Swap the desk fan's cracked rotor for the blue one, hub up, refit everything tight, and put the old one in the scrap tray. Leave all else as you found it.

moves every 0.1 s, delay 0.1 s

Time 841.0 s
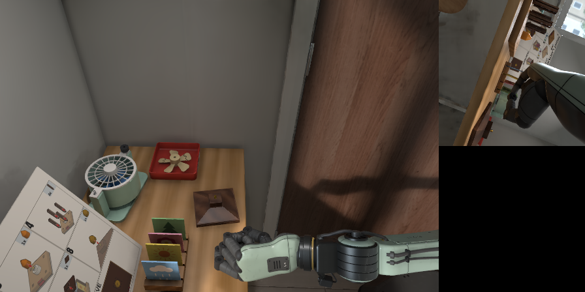C541 R501655350441530575421495439008t522536629i524573630m508554578r487551569e643635341

R498513501504497501500
R499512501503497500500
R499510501502497500500
R500506500
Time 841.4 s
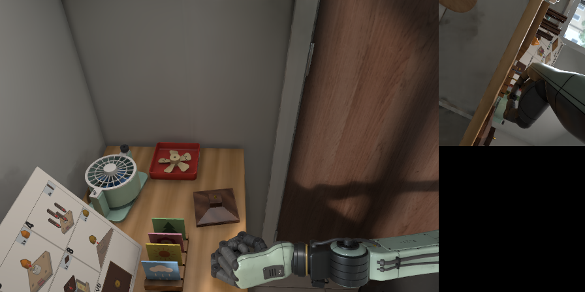C541 R499661350437525573424499435008t522536629i524573630m508554578r487551569e642635341

hold
hold
R500500500
hold
R500502500
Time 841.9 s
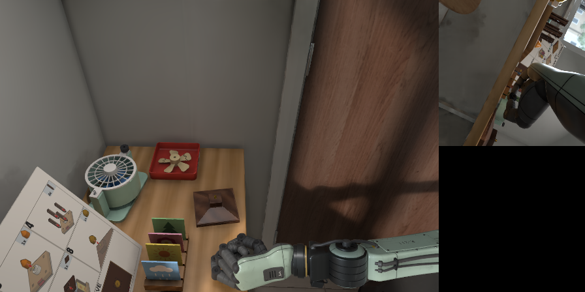C541 R499662350436524573425499434008t522536629i524573630m508554578r487551569e642635341

R500503500
R500503500
R499503500
R499503500
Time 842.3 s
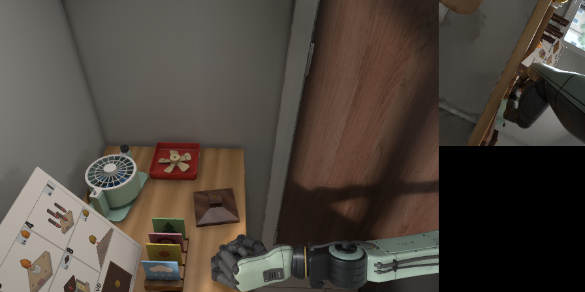C541 R499663350436524573425499434008t522536629i524573630m508554578r487551569e642635341

R500503500
R500503500
hold
R500501500
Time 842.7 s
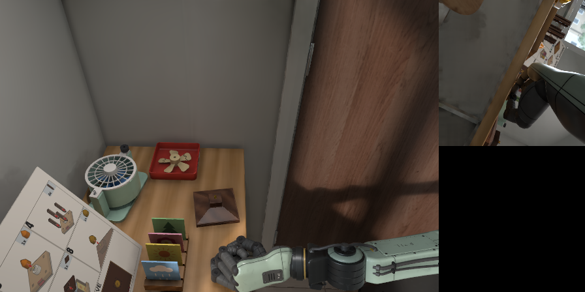C541 R499665350436524573425499434008t522536629i524573630m508554578r487551569e641634341

R500502500
R500502500
R500502500501500500500
hold
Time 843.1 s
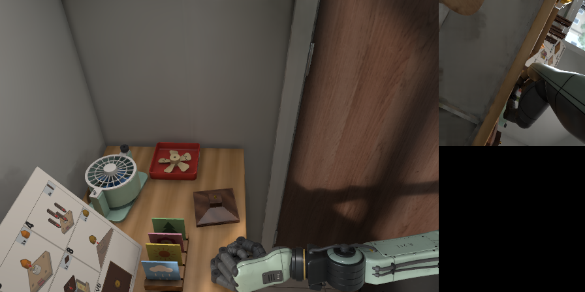C541 R499665350436524573425499434008t522536629i524573630m508554578r487551569e641634341

R500501500
R500501500
hold
R500501500
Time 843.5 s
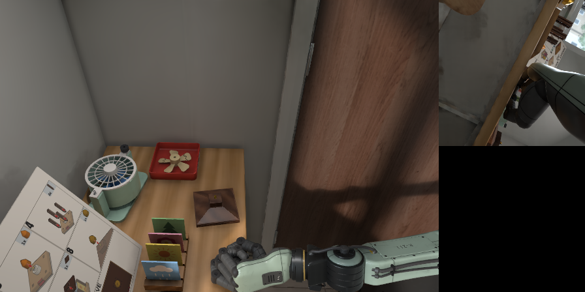C541 R499666350436524573425499434008t522536629i524573630m508554578r487551569e641634341

hold
R500501500
R500501501
R500500500
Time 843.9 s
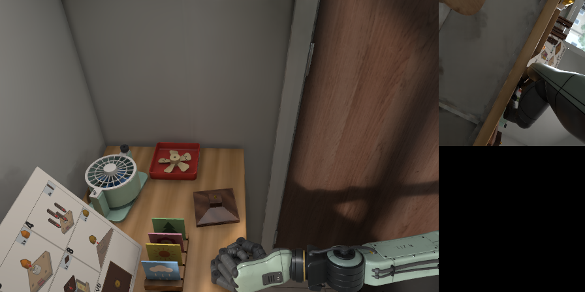C541 R499666350436523573425499434008t522536629i524573630m508554578r487551569e641634341

hold
hold
R500500501
hold
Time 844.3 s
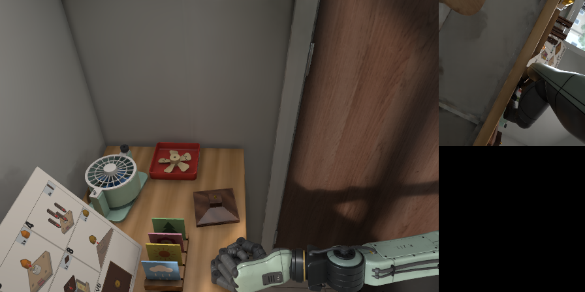C541 R499666350436524573425499434008t522536629i524573630m508554578r487551569e641634341

hold
Rt501503498i500498499
Rt501501500i500499500
Rt500499500i500499500
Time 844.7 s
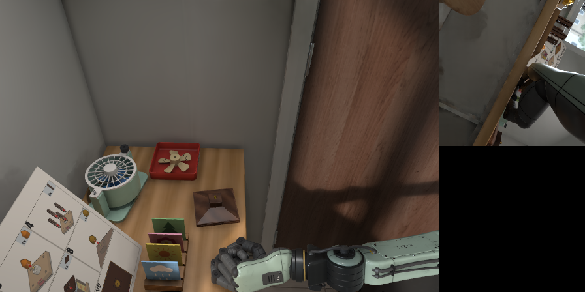C541 R499666350436524573425499434008t522537628i524574630m508554578r487551569e641634341

Ri500501500
Rt500499500
Rt500499500
Rt500498500i500502500
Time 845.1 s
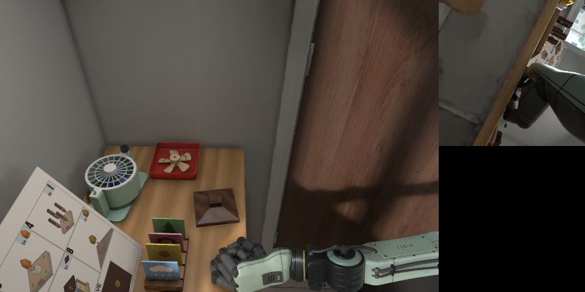C541 R499666350436524573425499434010t522535629i524575631m508554578r487551569e641634341

Rt500498500
Ri499503500m500500502r500499502
Rt500501500m500499506r500498505
Rt500501500m500500507r500498507
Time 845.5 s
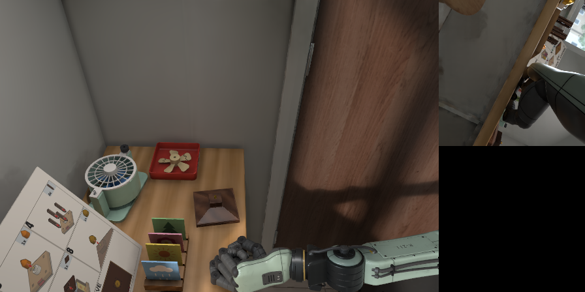C541 R499666350436524573425499434013t522533629i523578631m508553579r487550570e641634341

Rt500497500i499504500m500500507r500499507
Rt500495500i499505500m500500505r500499505
Rm500499504
Rr500500502
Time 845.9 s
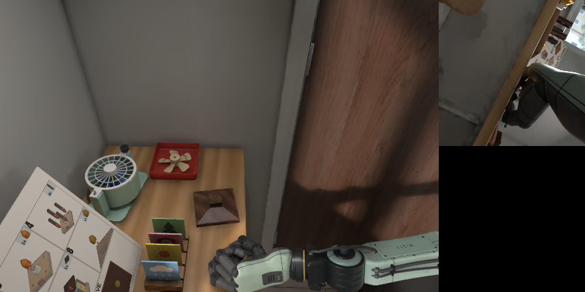C541 R499666350436524573425499434018t522530629i523582631m508553588r487548578e641634341

Rm500500501
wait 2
R500498501498500498500
R499497501495500496500
R499497500494500495500
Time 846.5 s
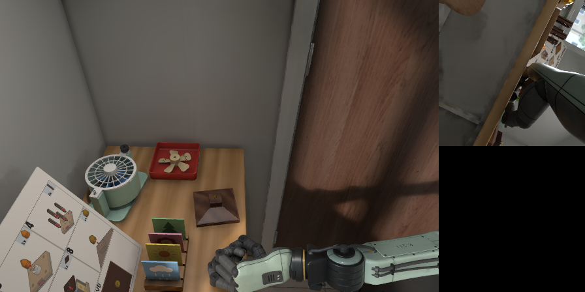C541 R499666350436525573425500434020t522529629i523583631m508552589r487549580e641634341

R499498501493500494500
R499498501492500493500
R500498501492500492500
R500499500491500492500
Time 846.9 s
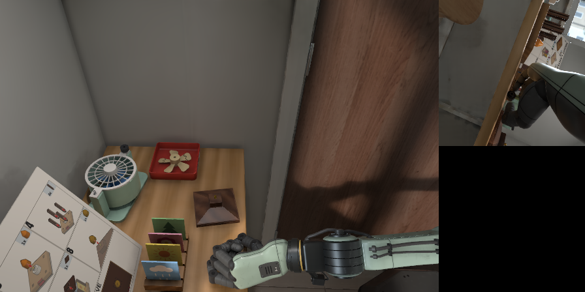C541 R499665350439538569425499434020t522529629i523583631m508552589r487549580e640634342

R500499500490500491500
R499498501489500490500
R499498501489500490500
R499499501489500490500
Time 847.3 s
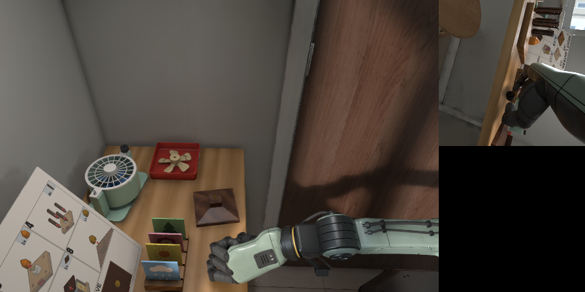C541 R499666350445556562425500434020t522529629i523583631m508552589r487549580e636633342

R499498500488500490500
R499498500487500489500
R499499502488500488500
R499500502488500488500
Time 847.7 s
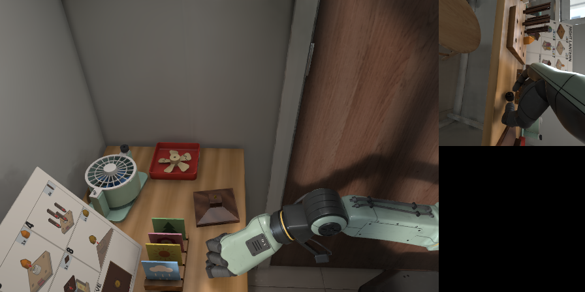C541 R499666350455574550425500433020t522529629i523583631m508552589r487549580e630631344

R499500501487500489500
R500500501487500489500
R500500501488500489500
R499499501488500489500
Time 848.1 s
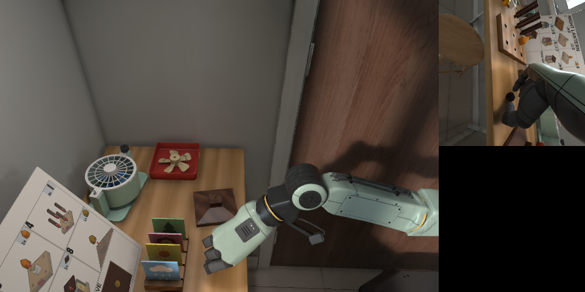C541 R499666349469589535426501433020t522529629i523583631m508552589r487549580e621627347

R499499501488500489500
R499500501488500489500
R498501501489500490500
R499500501489500491500
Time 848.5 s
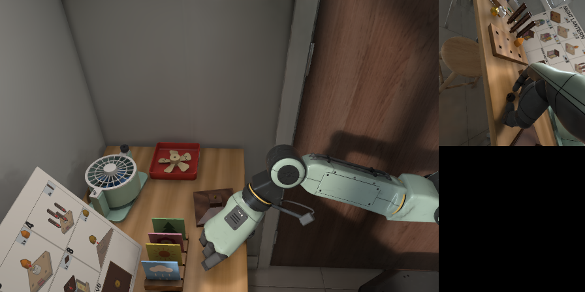C541 R500667349485597518426501433020t522529629i523583631m508552589r487549580e612622351

R500500501489499491500
R500501502491500491500
R499501501492500492500
R499501501492500493500
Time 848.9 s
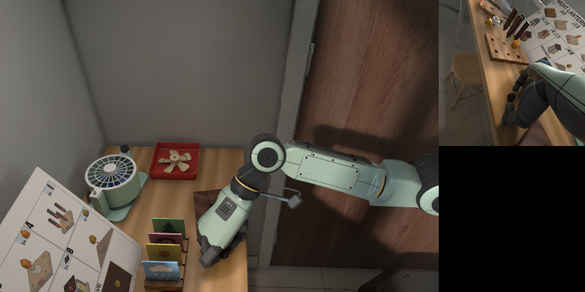C541 R500667349499600503426501432020t522529629i523583631m508552589r487549580e604616356

R500501501493500494500
R500502500494500495500
R500502501495500496500
R500501501497500497500
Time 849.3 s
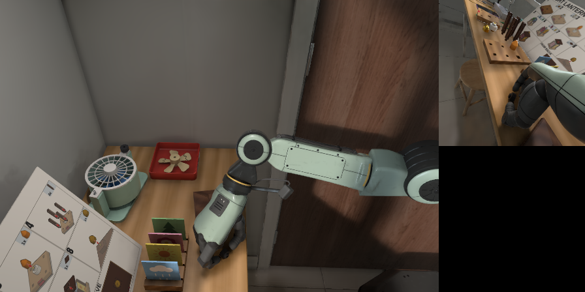C541 R500668348509599492427501432020t522529629i523583631m508552589r487549580e598611359

hold
hold
hold
R500501500500501500500
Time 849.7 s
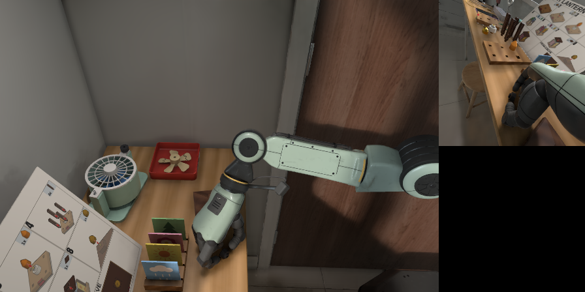C541 R500668348511599489427501432020t522529629i523583631m508552589r487549580e596609360

R500502500500502500500
R500502500500502500500
R500501500
hold
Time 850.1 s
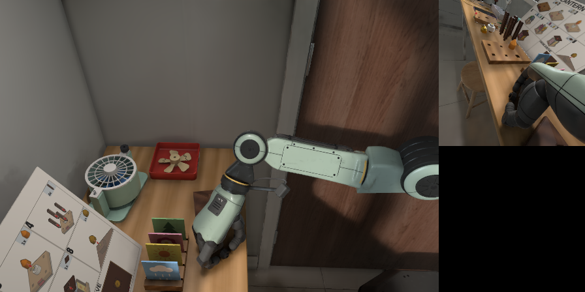C541 R500669348511599489425501434020t522529629i523583631m508552589r487549580e597610359

Rt500502500i500498500
R500500500t500505500i500495500
hold
Ri501495500
Rt500502500i501495500
Ri501495500
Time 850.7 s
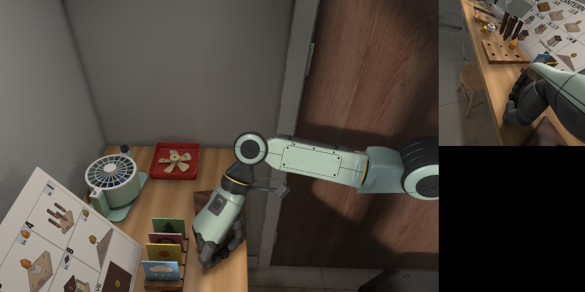C541 R500669348511599489425501434012t522534629i523578631m508552589r487549580e597610359

Rt500502500i500495500
Rt500503500i500495500
Rt500499499i500499499
Rt501501498i501498498m500500499r500500498
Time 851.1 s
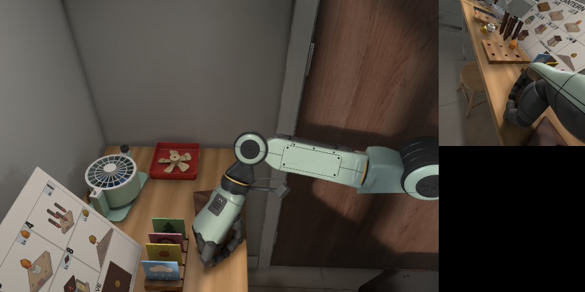C541 R500669348511599489425501434008t522536629i524573631m508552589r487549580e597610359

Rt501502498m500500496r500500496
Ri500497499
Rt500502500m500500496r500500496
Rm500500496r500500497
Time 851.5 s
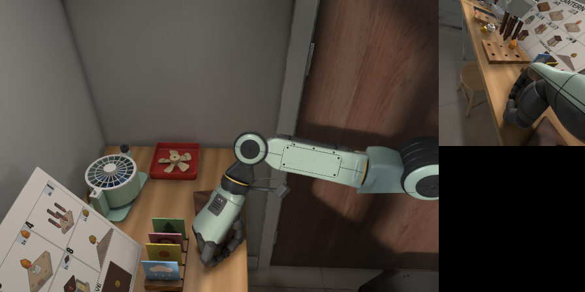C541 R500669348511599489425501434007t523536628i524573630m508553586r487549576e597610359

Rm500500496r500500497
Rm500500497r500501497
hold
hold
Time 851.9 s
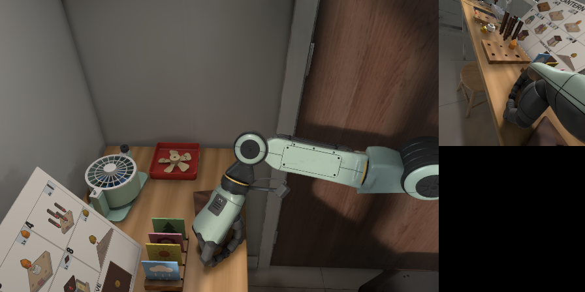C541 R500669348511599489425501434007t523536629i524573631m508553581r487549572e597610359

R500498500502500502500
R500497499504500504500
R501497499505500504500
R501498500505500505500
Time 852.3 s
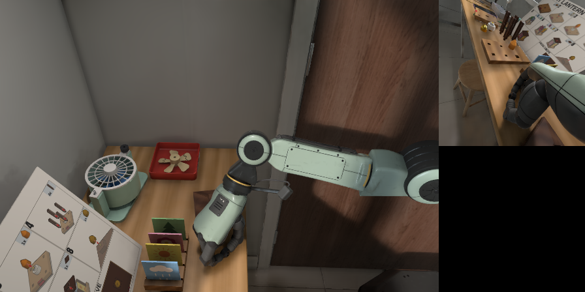C541 R500668348507599493425501434007t523536629i524573631m508553581r487550571e599612358

R500498500506500506500
R500499500507500506500
R500498499508500506500
R501499499508500507500
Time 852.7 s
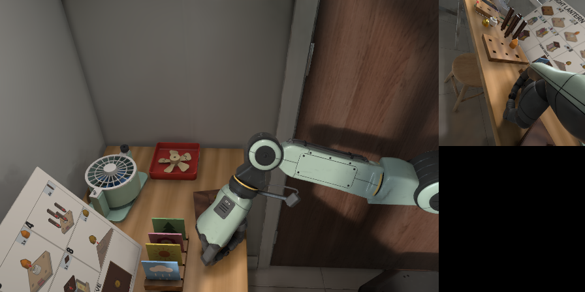C541 R500667349498600502425500434007t523536629i524573631m508553581r487550571e604616356

R500499499509500508500
R500499499509500508500
R500498499509500508500
R501499500510500509500
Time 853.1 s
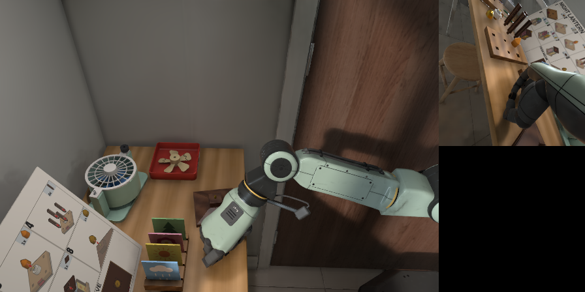C541 R499667349486598516425500434007t523536629i524573631m508553581r487550571e610621352

R501499499511500509500
R501499499511500509500
R500499499511500509500
R500500499511500509500
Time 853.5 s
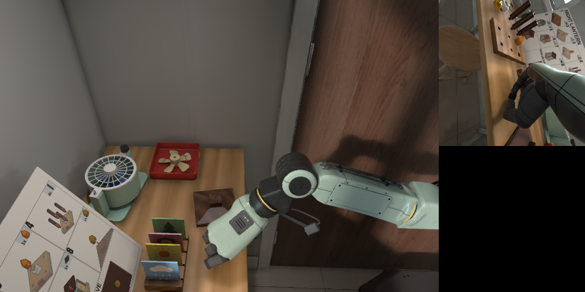C541 R499666350473591531425500434007t523536629i524573631m508553581r487550571e617626348

R500500499511500510500
R500500500511500510500
R501500499510500510500
R501501499511500510500t499501499m500500499
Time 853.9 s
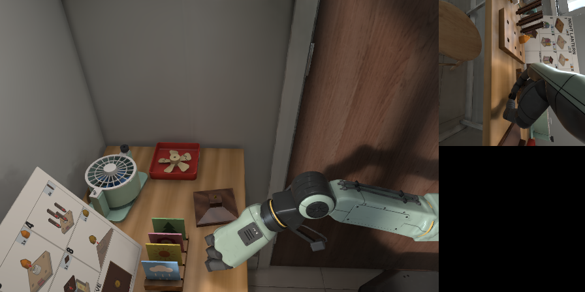C541 R498665350461580545425500434007t523536629i524573631m508553581r487550571e625629345

R501500499511500510500
R500500499510500509500
R500501499510500509500
R500501499510500509500
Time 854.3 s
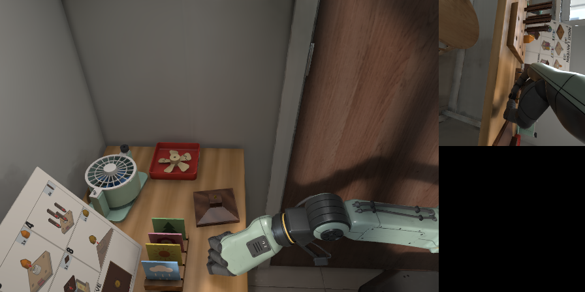C541 R498665350450565557425500434007t522536628i524573631m508553580r487550571e632632343

R501501500510500508500
R500500500510500508500
R500500500509500508500
R501501499509499508500
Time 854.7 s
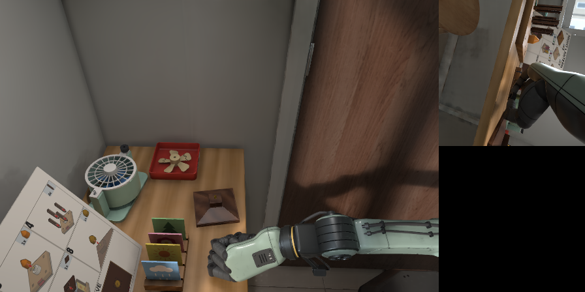C541 R498664351443549566425500434007t522536628i524573631m508553580r487550571e636633342

R501501499508500507500
R501502500507500507500
R501502500507500506500
R501502500506500505500
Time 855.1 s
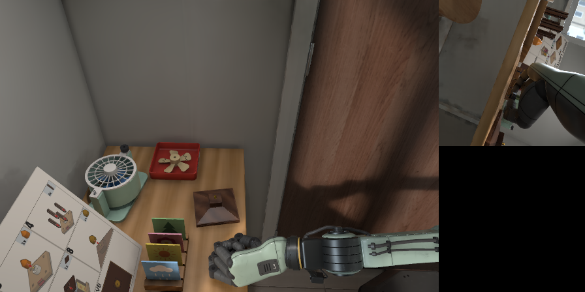C541 R498664351438535570425499434007t522536628i524573631m508553580r487550571e639634341

R500502500505500505500
R501503500504500504500
R501502500503500502500
R500501500
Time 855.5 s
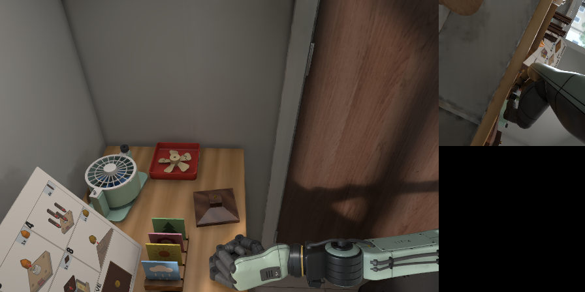C541 R498665351436526572425499434007t522536628i524573631m508553580r487550571e640634341

hold
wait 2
R500500500
R500501500
R500502500i501496498
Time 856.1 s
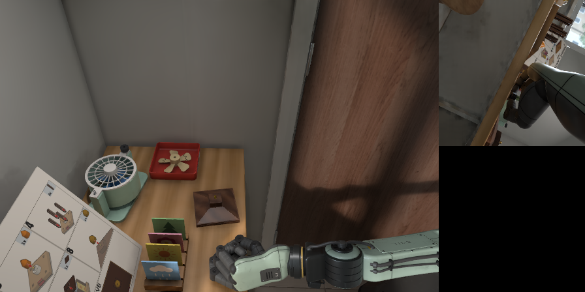C541 R498665351436525573425500434007t522536628i524573631m508553580r487550571e640634341

hold
R500501500
R500501500
R500501500
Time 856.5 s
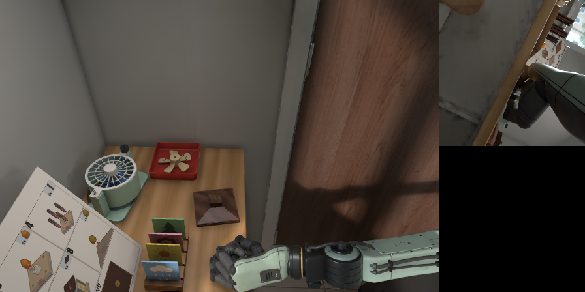C541 R498666351436525573425500434007t522536628i524573630m508553580r487550571e640634341

hold
R500501500
hold
R500501500
R500501501
